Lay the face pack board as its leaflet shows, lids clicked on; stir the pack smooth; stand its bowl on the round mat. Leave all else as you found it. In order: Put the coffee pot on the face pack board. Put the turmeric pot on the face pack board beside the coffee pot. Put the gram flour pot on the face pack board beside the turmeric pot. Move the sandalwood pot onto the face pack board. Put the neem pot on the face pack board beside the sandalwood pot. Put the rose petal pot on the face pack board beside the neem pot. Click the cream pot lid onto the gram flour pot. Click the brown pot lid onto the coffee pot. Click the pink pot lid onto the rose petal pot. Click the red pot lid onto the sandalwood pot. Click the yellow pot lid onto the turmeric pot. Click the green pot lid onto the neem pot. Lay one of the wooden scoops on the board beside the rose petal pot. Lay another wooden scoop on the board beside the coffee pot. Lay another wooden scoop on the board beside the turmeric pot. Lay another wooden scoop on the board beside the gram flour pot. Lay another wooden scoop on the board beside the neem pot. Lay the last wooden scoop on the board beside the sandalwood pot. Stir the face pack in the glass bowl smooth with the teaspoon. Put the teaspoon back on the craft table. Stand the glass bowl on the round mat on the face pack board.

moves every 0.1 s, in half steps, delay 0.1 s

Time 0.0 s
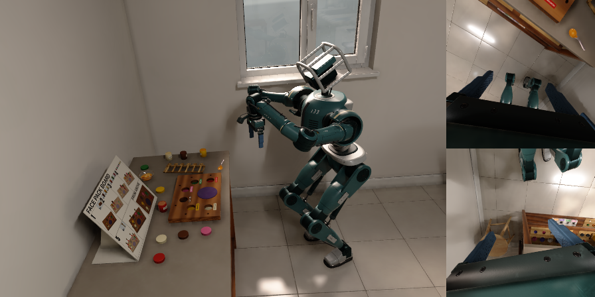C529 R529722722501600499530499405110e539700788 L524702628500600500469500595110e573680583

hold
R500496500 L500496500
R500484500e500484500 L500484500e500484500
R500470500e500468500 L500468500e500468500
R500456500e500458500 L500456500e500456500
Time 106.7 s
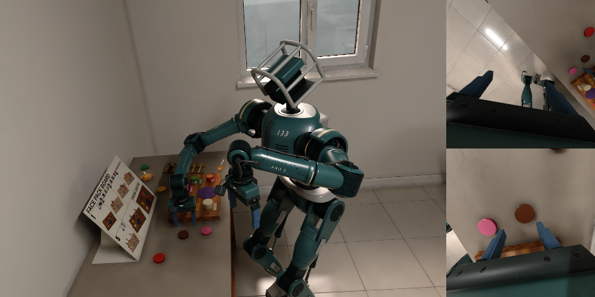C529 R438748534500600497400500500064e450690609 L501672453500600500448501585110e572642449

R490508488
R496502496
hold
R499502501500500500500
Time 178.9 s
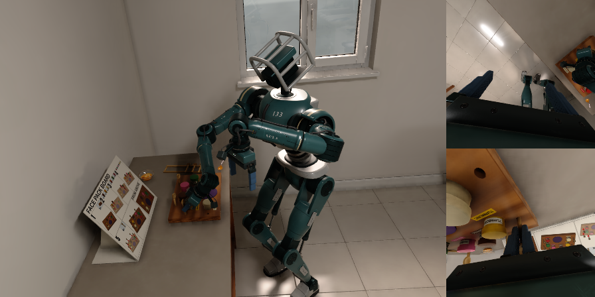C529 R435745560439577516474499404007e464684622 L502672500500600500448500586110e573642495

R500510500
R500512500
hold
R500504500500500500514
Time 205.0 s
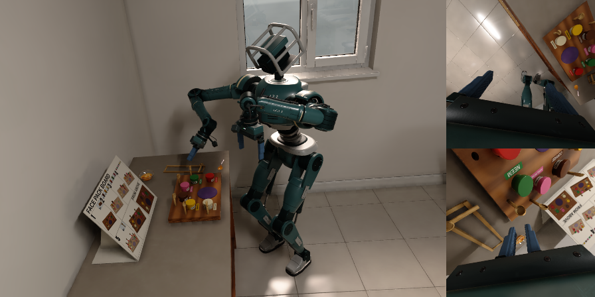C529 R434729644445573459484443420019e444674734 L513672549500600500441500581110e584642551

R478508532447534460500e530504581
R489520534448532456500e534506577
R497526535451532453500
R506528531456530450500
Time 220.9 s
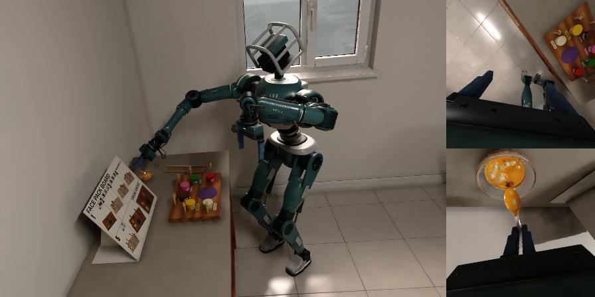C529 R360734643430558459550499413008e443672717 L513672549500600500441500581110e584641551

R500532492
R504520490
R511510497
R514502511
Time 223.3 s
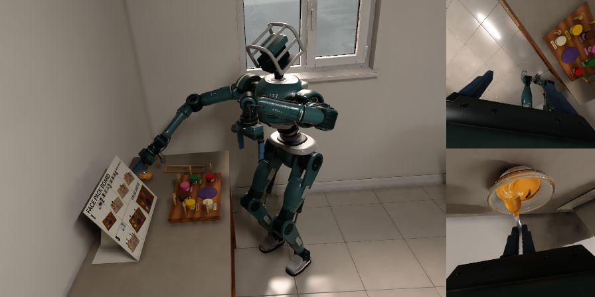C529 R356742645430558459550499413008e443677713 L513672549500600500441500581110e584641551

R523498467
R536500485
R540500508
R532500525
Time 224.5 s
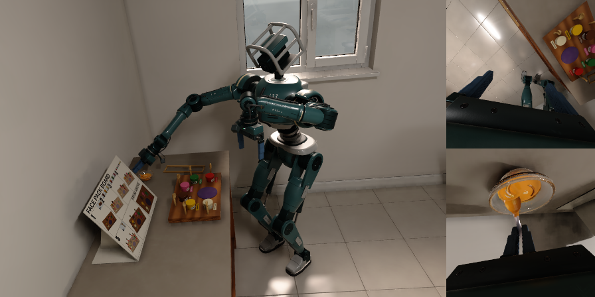C529 R356742645430558459550499413008e443677713 L513672549500600500441500581110e584641551

R525498468
R536500485
R538500506
R532500525
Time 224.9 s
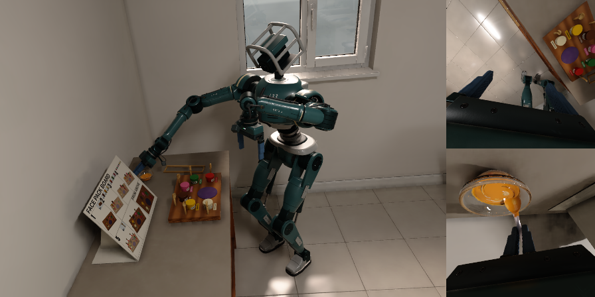C529 R360741638430558459550499413008e444677711 L513672549500600500441500581110e584641551

R516500538
R497500538
R478500532
R465500516
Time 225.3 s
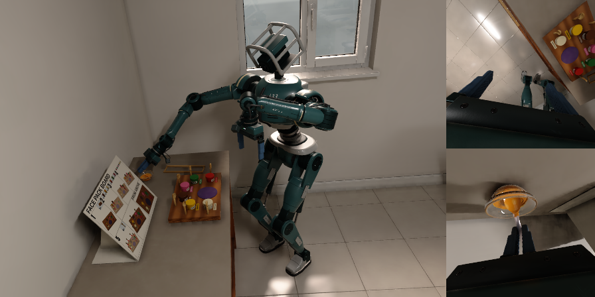C529 R363741645430558459550499413008e443676720 L513672549500600500441500581110e584641551

R460502495
R468500475
R486500462
R506500459
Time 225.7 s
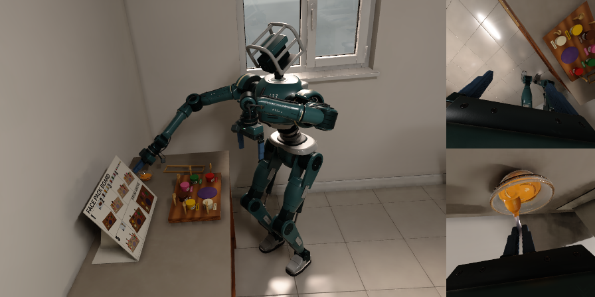C529 R356742645430558459550499413008e443676714 L513672549500600500441500581110e584641551

R525502468
R535500486
R540498508e494490541
R532496525
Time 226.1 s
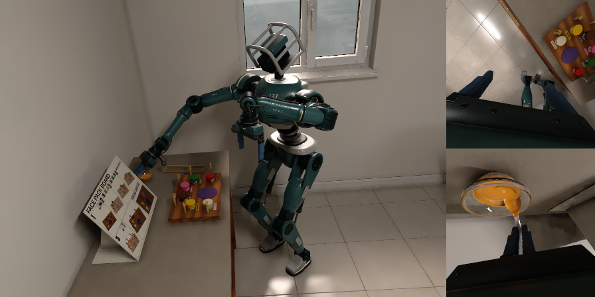C529 R360742639430558459549499413008e444677711 L513672549500600500441500581110e584641551

R518498536
R495498537
R475500532
R464502515
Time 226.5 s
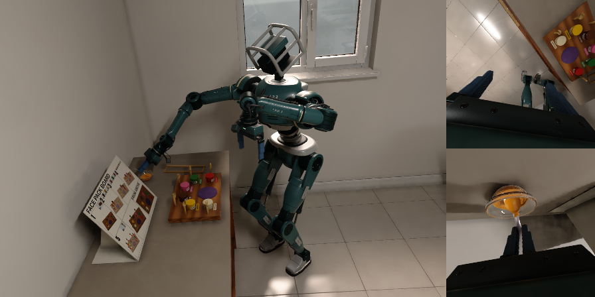C529 R364741645430558459550499413008e443675720 L513672549500600500441500581110e584642551

R462502494
R471500475
R485498466
R504500467
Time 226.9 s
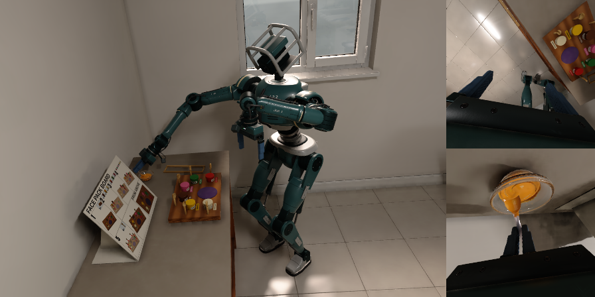C529 R357741645430558459550499413008e443675714 L513672549500600500441500581110e584642551

R519500474
R529500489
R533500506
R523500519
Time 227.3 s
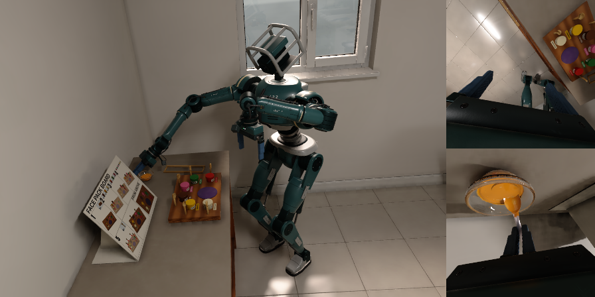C529 R360741640430558459550499413008e443676712 L513672549500600500441500581110e584642551

R511500527
R495500526
R481500520
R480500512
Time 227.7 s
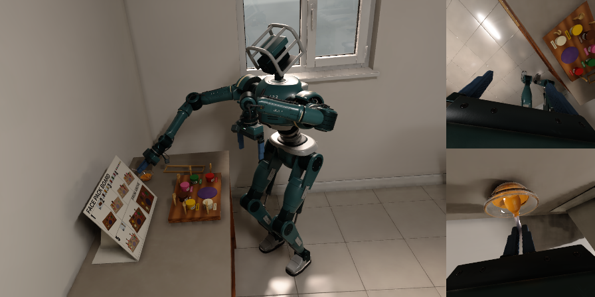C529 R362741644430558459549499413008e443675718 L513672549500600500441500581110e584642551

hold
R497500500
hold
hold
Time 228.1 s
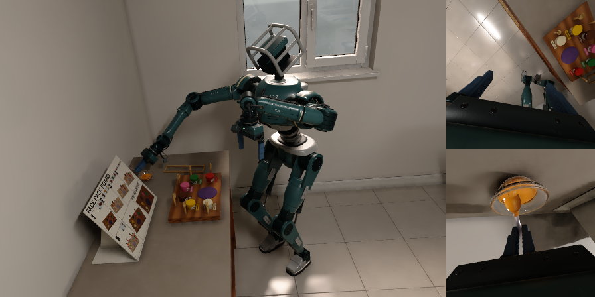C529 R360741646430558459550499413008e443675718 L513672549500600500441500581110e584642551

hold
R491500495
R484500488
R485498481
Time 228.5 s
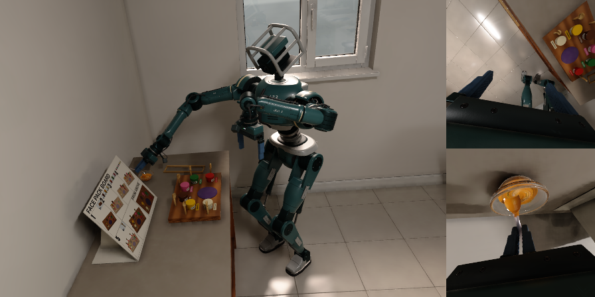C529 R359741646430558459549499413008e443675717 L513672549500600500441500581110e584642551

R497498477
R509500481
R517500488
R518500501
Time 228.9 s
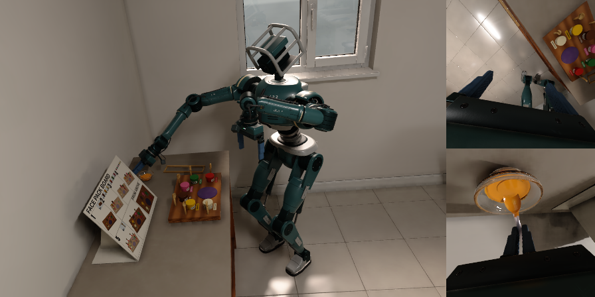C529 R358741641430558459550499413008e443676712 L513672549500600500441500581110e584642551

R516500510
R510500515
R503500517
R493498516
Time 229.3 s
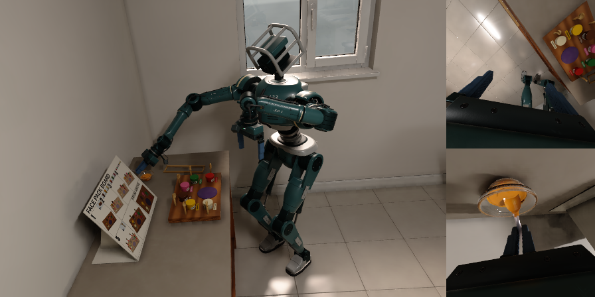C529 R361741643430558459549499413008e443676716 L513672549500600500441500581110e584642551

R485498513
R480500506
R482502496
R487502485
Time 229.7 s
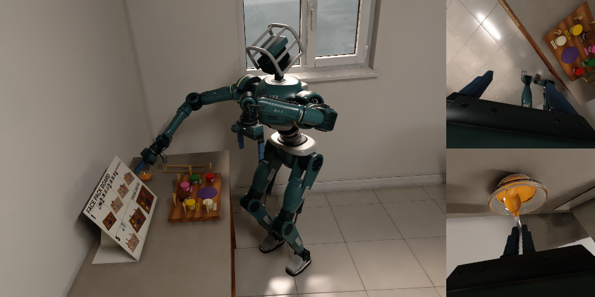C529 R359741645430558459550499413008e443675716 L513672549500600500441500581110e584642551

R497500475
R509500476
R521500481
R530500495
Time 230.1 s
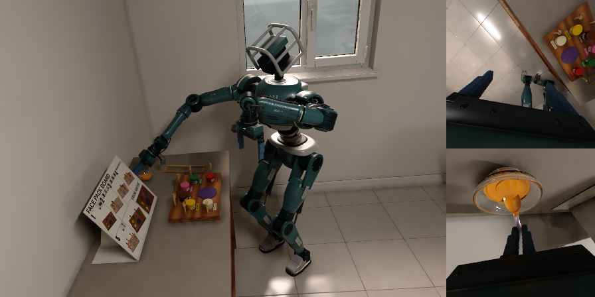C529 R358741641430558459550499413008e443676711 L513672549500600500441500581110e584642551

R530498509e496492530
R520500525
R506500531
R489502531
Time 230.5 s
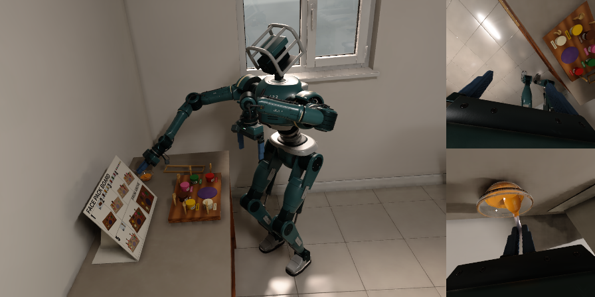C529 R363741642429558459550499413008e443675717 L513672549500600500441500581110e584642551

R474502525
R463502506
R464502485
R477500469
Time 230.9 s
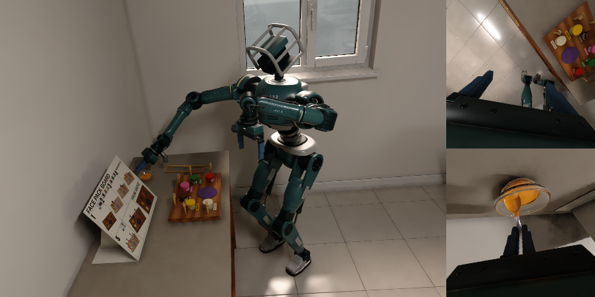C529 R359742647430558459550499413008e443675718 L513672549500600500441500581110e584642551

R495498462
R513498466
R528500477
R537500496
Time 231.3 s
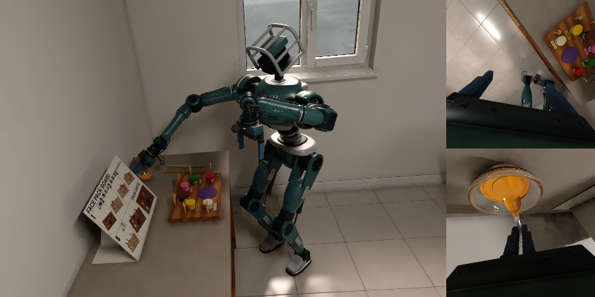C529 R357742640430558459550499413008e443675709 L513672549500600500441500581110e584642551

R537498513
R525500529
R506500537
R485504536
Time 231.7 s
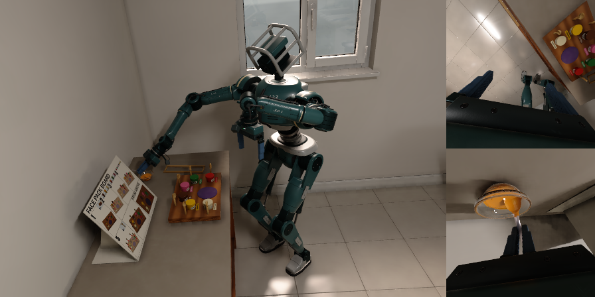C529 R364741642429558459549499413008e443675717 L513672549500600500441500581110e584642551

R468504525
R462502505
R463498484
R475496468
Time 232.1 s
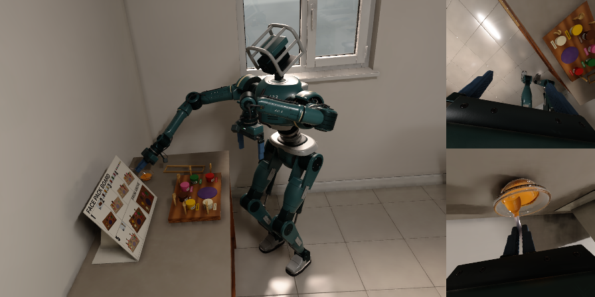C529 R359742647430558459550499413008e443675717 L513672549500600500441500581110e584642551

R492496459
R512498464
R529502475
R540502496
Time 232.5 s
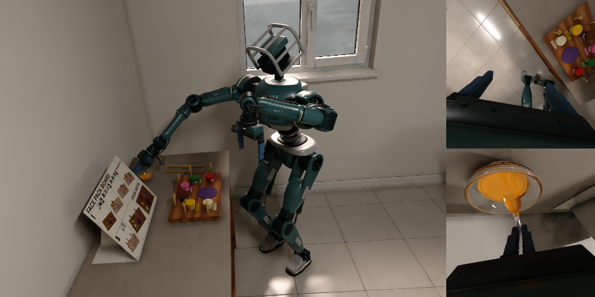C529 R357742640430558459550499413008e443675708 L513672549500600500441500581110e584642551

R539500515
R523498531e498488548
R505498538e498488537
R484498537
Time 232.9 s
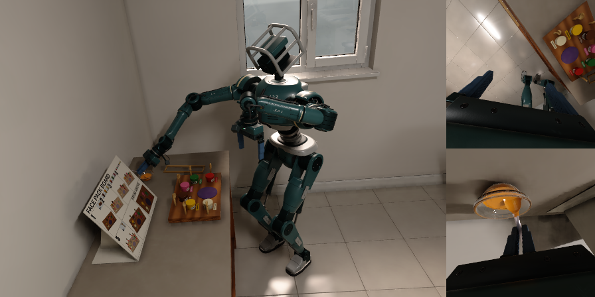C529 R364742642429558459550499413008e443674716 L513672549500600500441500581110e584642551

R469502526
R462502505
R463500484
R475498468
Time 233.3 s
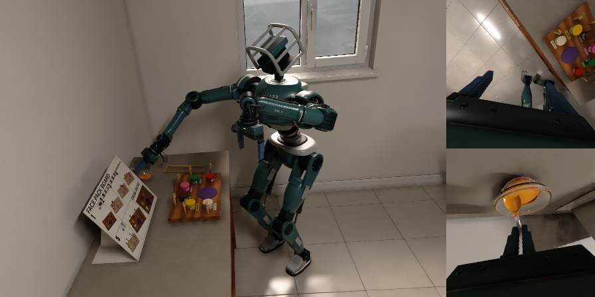C529 R359742647430558459550499413008e443674717 L513672549500600500441500581110e584642551

R492498459
R516502463e504512484
R533502477
R538500498
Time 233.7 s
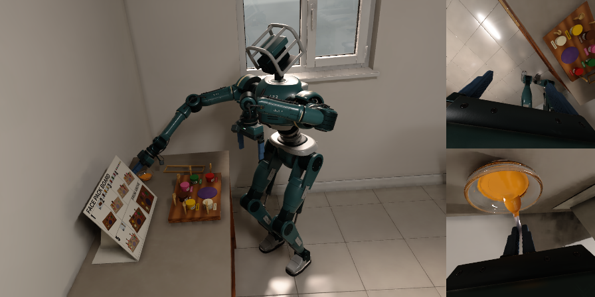C529 R357742640430558459550499413008e443675708 L513672549500600500441500581110e584642551

R537498513
R525498529
R508500538
R485500536
